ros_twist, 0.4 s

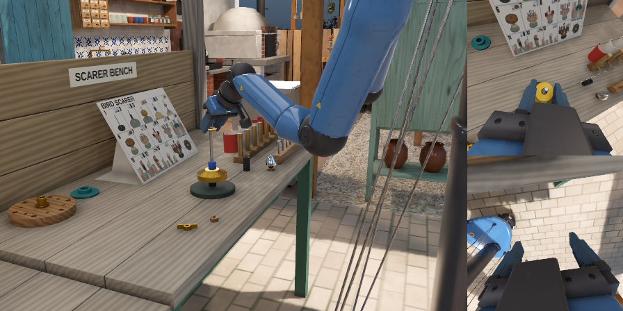R 242 -704 126, 0 0 -100, 0 -100 0, 94. L 564 -152 205, 58 -40 -71, -57 -82 0, 34. Base. Camera 77 982 464, 33 -90 -27, -94 -34 -2

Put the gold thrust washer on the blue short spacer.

right_twist: {linear: {x: 0.000, y: 0.000, z: 0.000}, angular: {x: 0.00, y: 0.00, z: 0.00}}
right_gripper: {position: 0.094}
left_twist: {linear: {x: -0.001, y: 0.000, z: -0.023}, angular: {x: 0.00, y: 0.00, z: 0.00}}
left_gripper: {position: 0.026}
cmd_vel: {linear: {x: 0.000, y: 0.000}, angular: {z: 0.000}}
